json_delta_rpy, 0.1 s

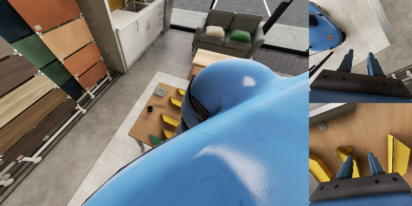R 222 -542 93, 3 -1 -100, -32 95 -2, 44. L 90 532 31, 0 0 -100, 38 93 0, 40. Base. Camera 83 -46 854, 41 -36 -84, -66 -75 0

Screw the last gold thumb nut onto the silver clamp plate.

{"right": {"position": {"x": -0.2, "y": -6.7, "z": -3.8}, "rotation": {"roll": -0.1, "pitch": -2.5, "yaw": -7.8}, "grip": 0.49}}
